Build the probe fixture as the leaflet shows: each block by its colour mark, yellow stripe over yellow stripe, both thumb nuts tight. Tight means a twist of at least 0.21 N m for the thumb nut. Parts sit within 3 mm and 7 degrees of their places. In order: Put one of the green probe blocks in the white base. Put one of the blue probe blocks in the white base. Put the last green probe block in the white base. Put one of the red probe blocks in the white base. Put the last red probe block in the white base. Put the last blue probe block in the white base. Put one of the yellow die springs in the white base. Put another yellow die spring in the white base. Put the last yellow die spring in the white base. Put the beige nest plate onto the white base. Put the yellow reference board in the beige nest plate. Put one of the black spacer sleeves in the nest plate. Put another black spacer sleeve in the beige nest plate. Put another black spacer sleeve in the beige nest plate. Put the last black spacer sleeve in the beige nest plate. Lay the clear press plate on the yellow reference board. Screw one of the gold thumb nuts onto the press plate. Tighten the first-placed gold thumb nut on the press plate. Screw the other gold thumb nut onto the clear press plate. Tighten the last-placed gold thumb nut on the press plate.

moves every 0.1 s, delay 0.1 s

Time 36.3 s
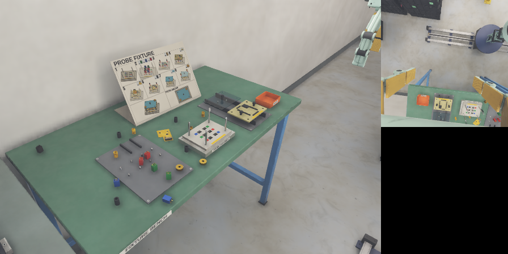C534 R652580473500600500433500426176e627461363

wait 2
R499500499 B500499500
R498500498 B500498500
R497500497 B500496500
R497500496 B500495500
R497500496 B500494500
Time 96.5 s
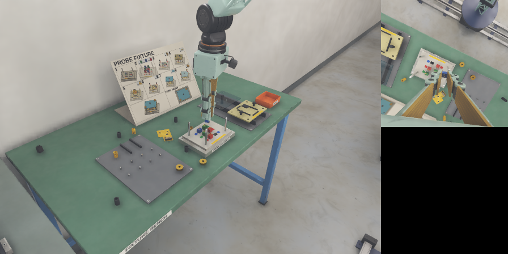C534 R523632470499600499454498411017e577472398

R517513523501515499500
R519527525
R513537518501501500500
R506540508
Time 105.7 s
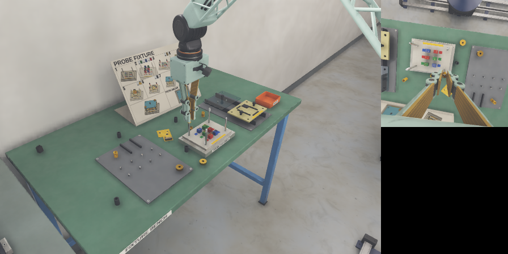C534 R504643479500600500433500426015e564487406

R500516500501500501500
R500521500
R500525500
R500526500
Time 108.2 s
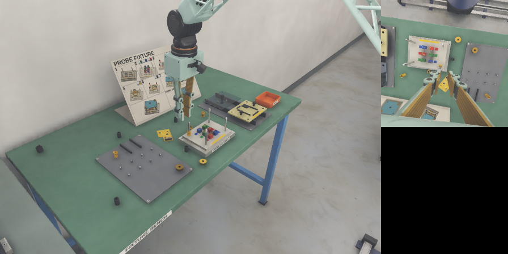C534 R497637477499600501433500426024e562486403

R452514482
R452514480
R453512481
R453513481
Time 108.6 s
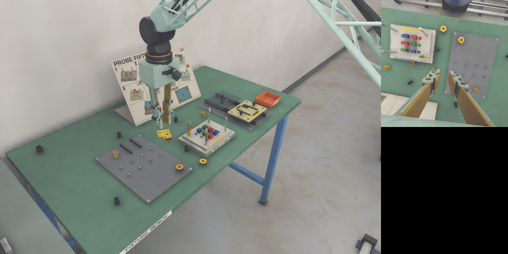C534 R477642468500600500433500426029e550493400

R453513481
R452513481
R453513482500500501500
R454513482
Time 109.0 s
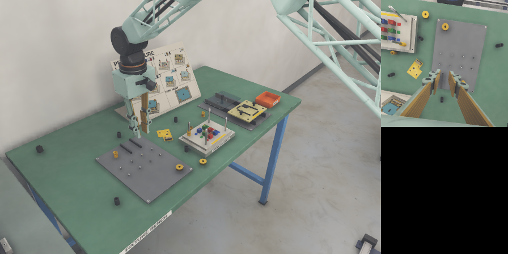C534 R456648460501600500433500426029e537503396

R457512483
R462511485
R470512488
R479514492
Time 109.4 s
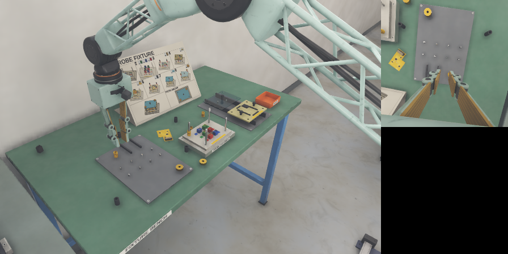C534 R439653453501600500433501426029e525515392

R489513496
R495510499
R499505500
R500502500
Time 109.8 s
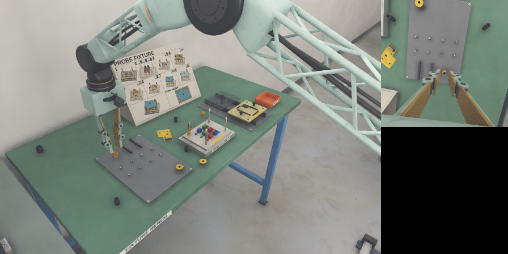C534 R434657451501600500433500426029e521521391

hold
hold
R500509500
R501517500
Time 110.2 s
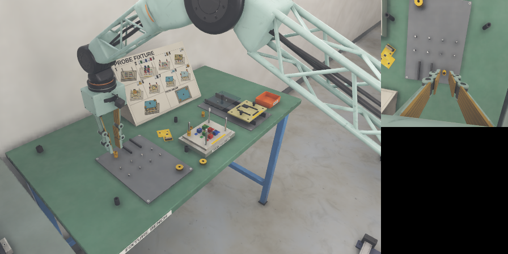C534 R434658451500600500433500426029e521520391

R501519501
R501512501500500500481
R500505501
R500502500
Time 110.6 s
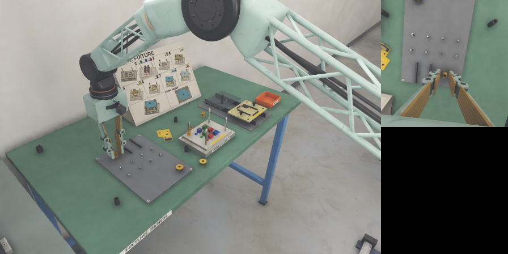C534 R434665451500600500433500426029e520524393

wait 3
R500500500500500500495
hold
hold
R502489500
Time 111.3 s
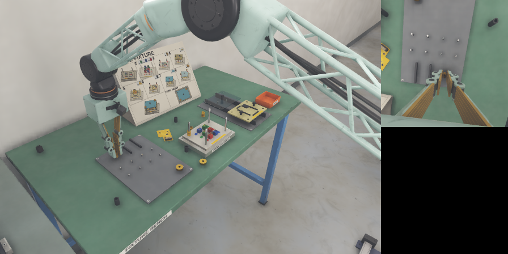C534 R434665451500600500433500426015e520524393

R506479501
R518472502
R529475504
R540479506
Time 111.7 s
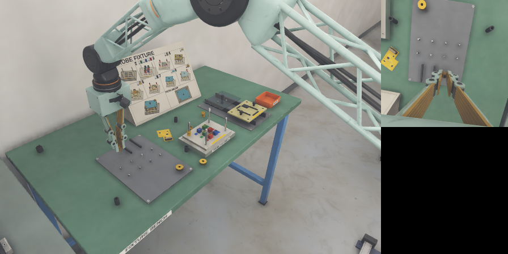C534 R440656452499600501433500426015e524517392

R546484507
R549489507
R550489507
R550488507
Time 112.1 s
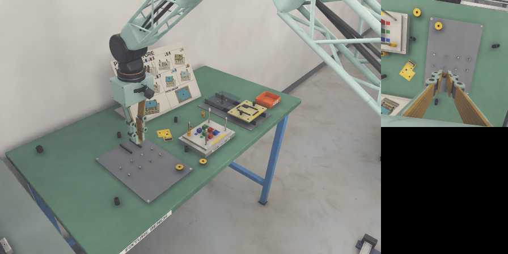C534 R457650455498600501433499426015e536501393

R549489507
R549489507
R548489507
R549488507
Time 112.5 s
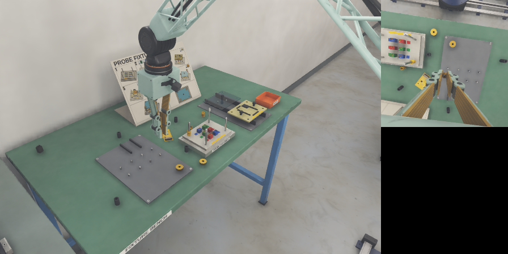C534 R481645458498600500433499426015e549489394

R549488508
R549489508
R548490507
R544490506
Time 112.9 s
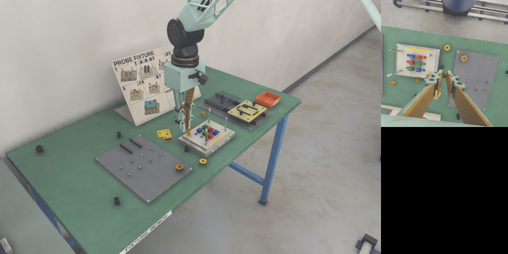C534 R502640462498600500433499426015e562479395

R539491506
R532494505
R525497504
R515501503
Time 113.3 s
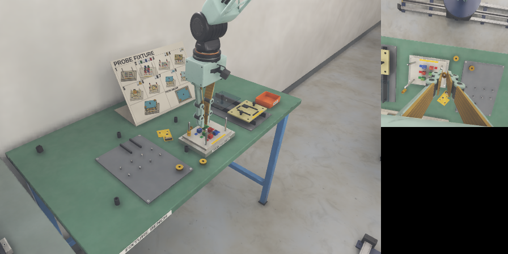C534 R518637464498600500433499426015e573473395

R507506501
R502506501
hold
hold
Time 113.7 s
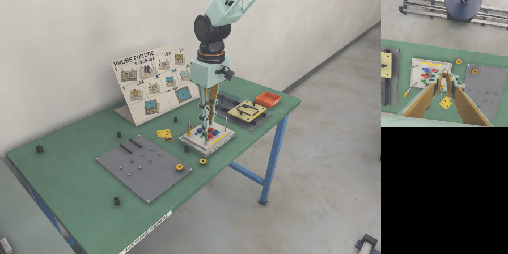C534 R521638464500600500433500426015e574473397

hold
R500505499
R500510499
R499512500
R499512500
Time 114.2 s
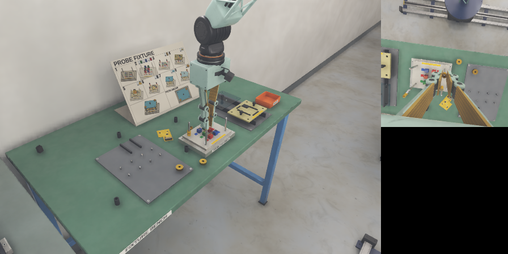C534 R521640464500600500433500426015e573474397

R499519500
R500527500
R500530500
R500527500501500501500
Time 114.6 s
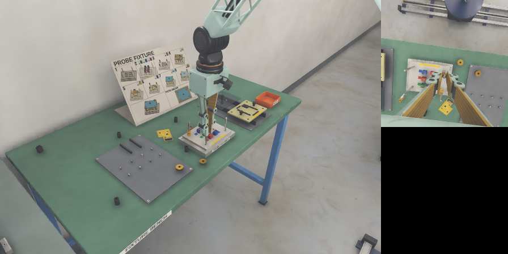C534 R521649464500600499433500426014e570478401

R500522500
R500514500
R500506500
hold
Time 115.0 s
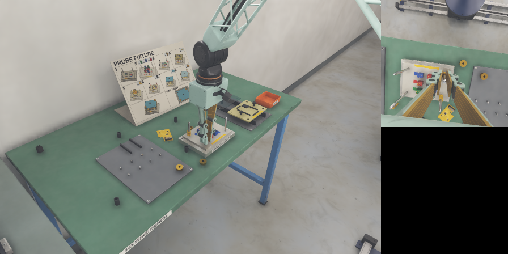C534 R521658464500600500433500426014e568483405

hold
hold
R500500500500500500514
R500500500500500500510
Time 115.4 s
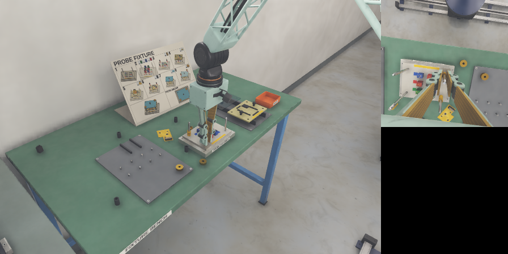C534 R521659464499600500433500426014e568483405

hold
hold
R500493500
R500482500
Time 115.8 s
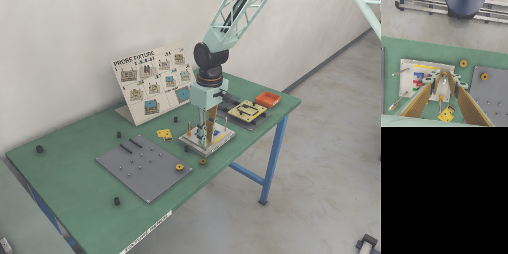C534 R521659464499600500433500426028e568483405

R500469500
R500458501
R497456507
R491464518
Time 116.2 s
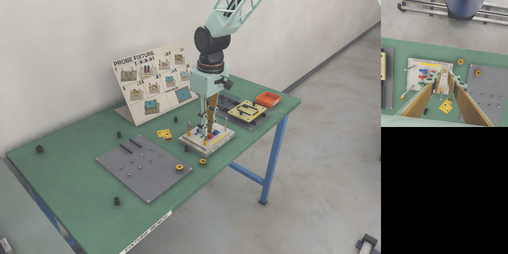C534 R521644465499600501433500426024e572476399

R484483532499500499505
R480503541
R478516547
R477521548
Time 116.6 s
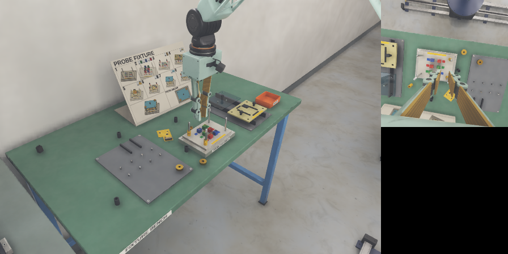C534 R514638479500600499433500426029e571479403

R478522544
R481526538
R487530527
R493531514
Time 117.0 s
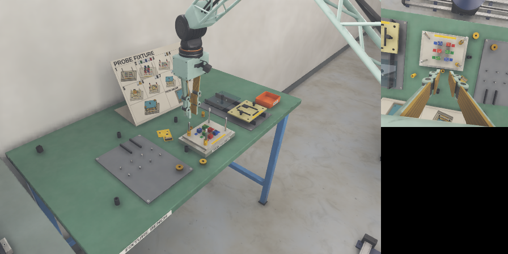C534 R505648496501600498433499426029e564498416

R497526505
R499519501
R500511500
hold
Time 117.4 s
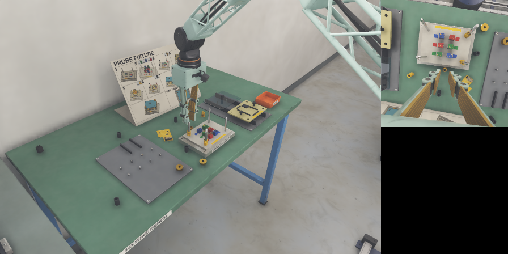C534 R504658498500600499433500426029e561506421

hold
hold
R500500500
R500504500
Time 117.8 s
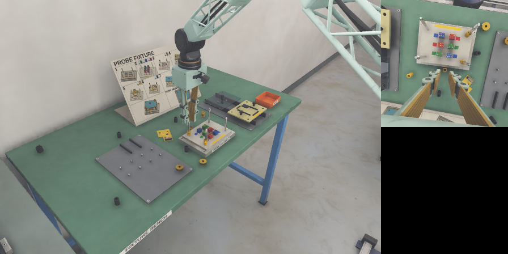C534 R504658498500600500433500426029e561505420

R500510500
R500515500
R500516500
R501513500
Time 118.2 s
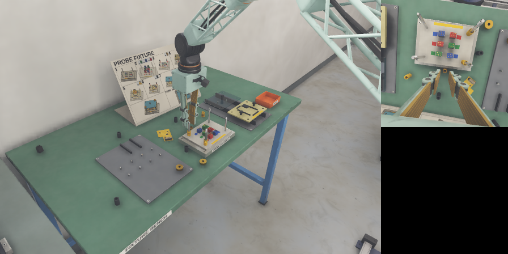C534 R504663498500600500433500426029e560507421

R500509500
R500505500500500500480
hold
hold
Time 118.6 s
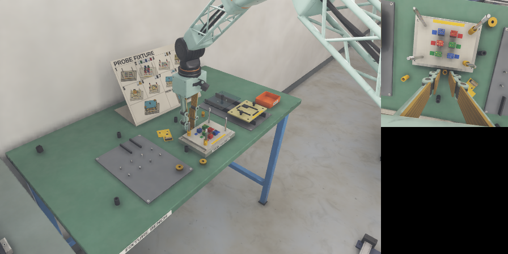C534 R504666498500600500433500426029e559510423

R500500500
hold
hold
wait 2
R500489500
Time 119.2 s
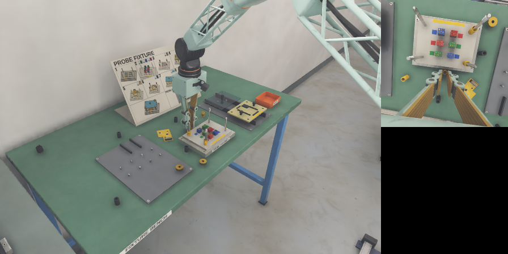C534 R504666498500600500433500426015e559510423

R501477500
R504464501
R509460503
R518458506
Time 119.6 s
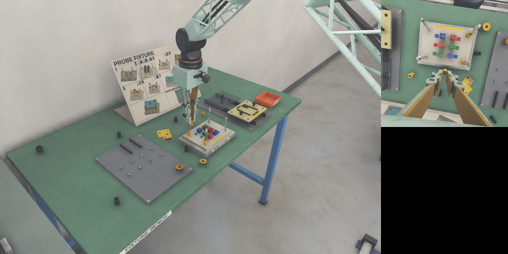C534 R505655499499600501433500426014e562504420

R526460509
R530468511
R530475510
R526485509
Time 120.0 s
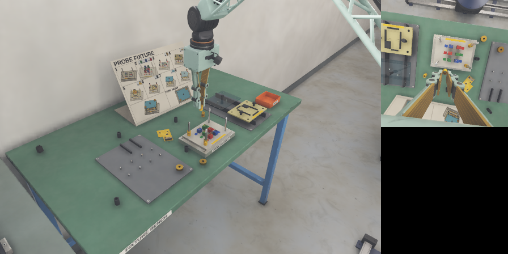C534 R516639503499600500433500426014e571494418

R521492508
R512501505
R505507502
hold
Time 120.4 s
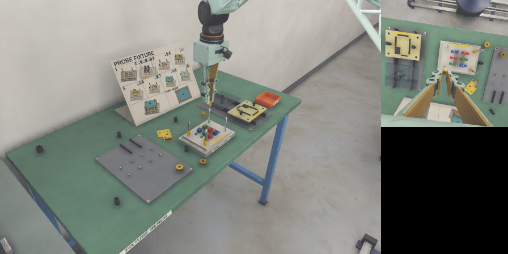C534 R524637506499600500433499426014e576491419

R500502500
hold
hold
R500504500
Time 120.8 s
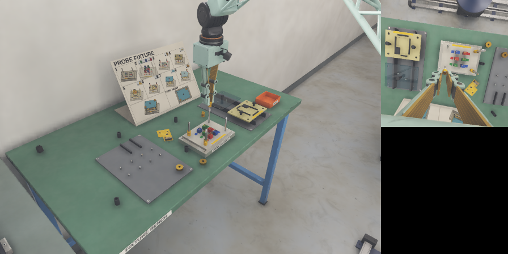C534 R524638506500600500433500426014e576492419

R500508500
R499510500
R500510499
R500512499501499500500
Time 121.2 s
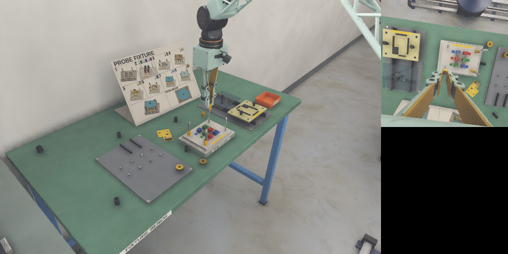C534 R524641506500600500433500426014e575494420

R500516500
R500522500
R500527500
R500526499
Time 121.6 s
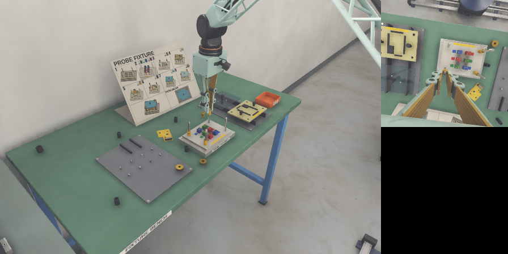C534 R524649505500600500434500425014e574497422

R500521500
R500515500
R500510500
R500504500
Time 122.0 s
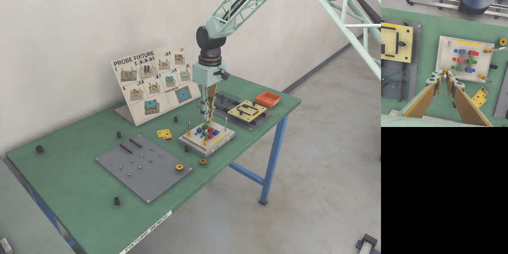C534 R524658505500600500434500425014e572501425

hold
hold
hold
R500500500500500500514
R500500500500500500510
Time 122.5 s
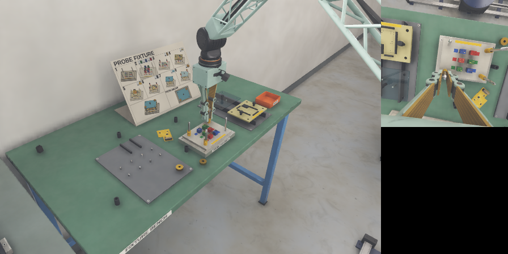C534 R524659505500600501434500425014e572502425

hold
hold
R500494500
R500483500
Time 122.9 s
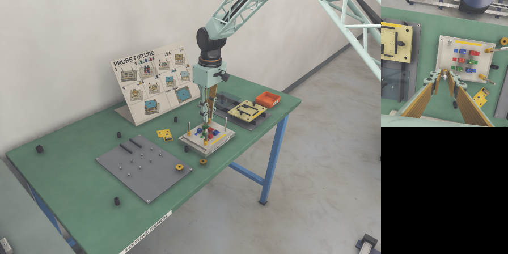C534 R524659505500600501434500425024e572502425

R500469500
R499458500
R499457505
R498464513
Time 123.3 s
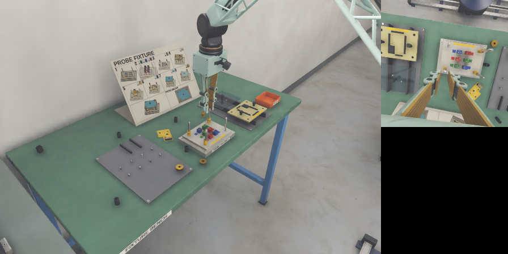C534 R524644506500600501434501425024e574495421

R497487523499500500505
R496515532
R495534536
R495538535
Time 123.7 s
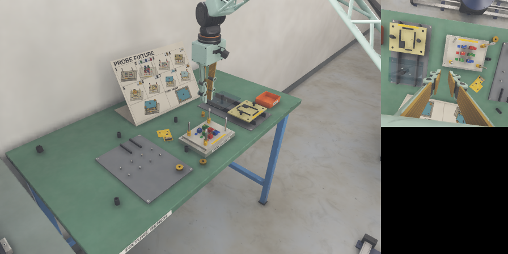C534 R522642516500600500434500425029e575499424

R497532528
R498528521
R498523513
R499516507
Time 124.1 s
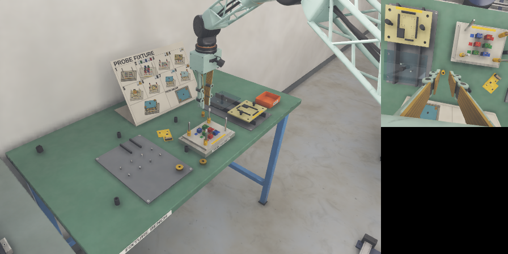C534 R521655527500600499434499425029e572516435

R500511502
hold
hold
hold
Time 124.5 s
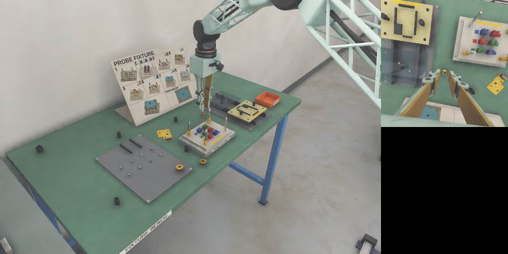C534 R520658528500600500434500425029e571519436

R500507500
R500514500
R500517500
R500514500500501500500
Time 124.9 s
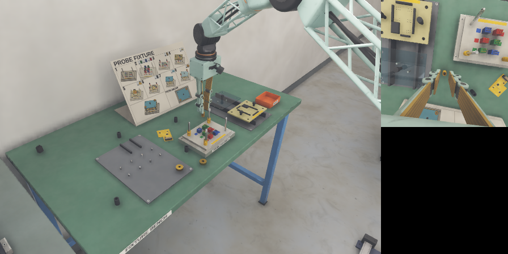C534 R520662528500600500434500425029e571520437

R500510500
R500507500500500500480
R500503500
R500502500
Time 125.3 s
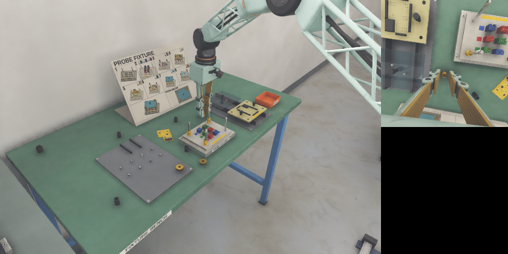C534 R521666528500600500433500425027e570523438

hold
hold
hold
hold
R500489500
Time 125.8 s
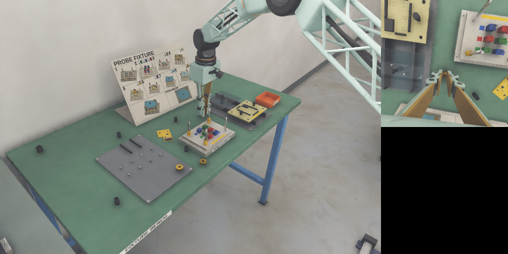C534 R521666528500600500433500425015e570523438

R500477500
R501463498
R503458495
R508457485
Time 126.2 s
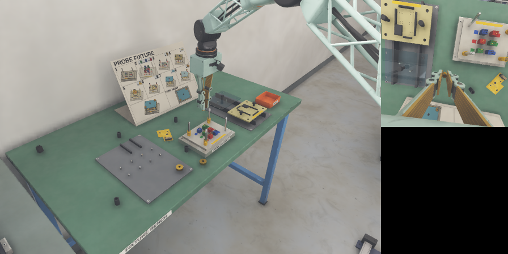C534 R521655527499600501433500425015e572517435

R513461476
R519473466
R523483459
R524492456
